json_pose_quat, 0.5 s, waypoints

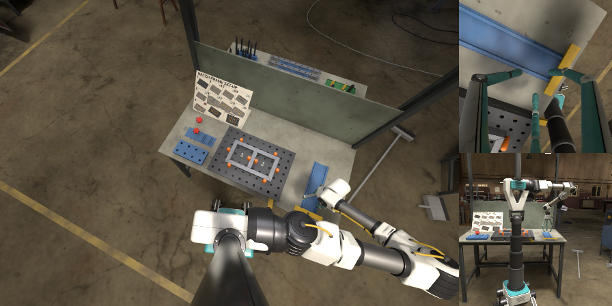R 217 -478 918, -3 -1 -100, -91 41 2, 65, tips 0 -39 200, 34 19 200, -34 20 199. Base. Camera 26 -7 2040, 36 4 -93, 11 -99 -1
{"arm": {"position": [0.217, -0.478, 0.918], "rotation": [0.014, 0.542, -0.840, -0.002], "gripper": 0.065, "thumb": [0.000, -0.039, 0.200], "index": [0.034, 0.019, 0.200], "middle": [-0.034, 0.020, 0.199]}, "base": [0.000, 0.000, 0.000]}

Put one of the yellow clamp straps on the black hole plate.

{"arm": {"position": [0.126, -0.478, 0.879], "rotation": [0.001, 0.581, -0.814, 0.000], "gripper": 0.066, "index": [0.034, 0.020, 0.200]}}
